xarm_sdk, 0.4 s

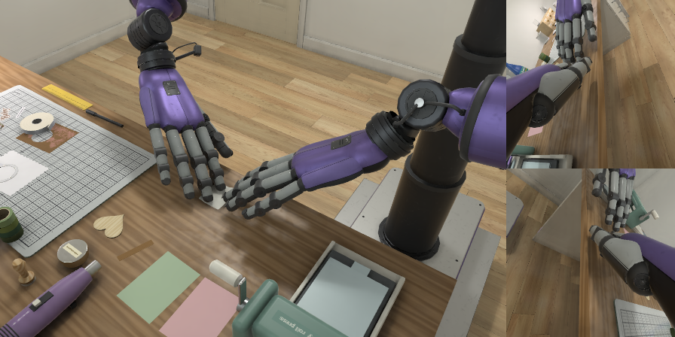R 524 -529 716, 21 -1 -98, 38 92 7, 52, tips 97 182 130, 47 252 169, 7 268 178, -31 253 170, -70 215 149. L 512 -148 746, 19 4 -98, -40 92 -4, 52, tips 97 -182 130, 47 -251 169, 7 -269 178, -30 -253 170, -69 -212 153. Camera 1086 92 1438, -61 -43 -67, -58 82 1
right.set_servo_cartesian([524.1, -528.6, 716.4, 175.8, 11.4, 156.7])
right.set_gripper_position(262)
right.move_thumb(96.8, 181.8, 129.9)
right.move_index(46.7, 251.8, 169.0)
right.move_middle(7.0, 268.0, 177.9)
right.move_ring(-30.8, 253.2, 170.3)
right.move_little(-69.9, 214.8, 149.2)
left.set_servo_cartesian([512.1, -147.7, 746.3, -177.9, 10.9, -156.1])
left.set_gripper_position(262)
left.move_thumb(96.8, -181.7, 130.1)
left.move_index(47.3, -250.7, 169.0)
left.move_middle(7.5, -268.7, 178.3)
left.move_ring(-30.4, -253.4, 170.3)
left.move_little(-68.7, -211.9, 153.5)

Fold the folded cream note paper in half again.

right.set_servo_cartesian([522.8, -529.9, 714.5, 177.0, 11.3, 156.9])
right.set_gripper_position(253)
right.move_thumb(97.1, 181.3, 130.4)
right.move_index(47.5, 250.3, 170.1)
right.move_middle(7.9, 266.4, 179.6)
right.move_ring(-31.0, 253.0, 170.0)
right.move_little(-69.2, 214.7, 149.6)
left.set_servo_cartesian([506.4, -160.6, 733.0, -177.7, 11.0, -156.1])
left.move_thumb(97.6, -181.5, 130.2)
left.move_index(47.3, -250.6, 169.1)
left.move_middle(7.4, -267.9, 178.8)
left.move_little(-69.7, -215.3, 149.1)
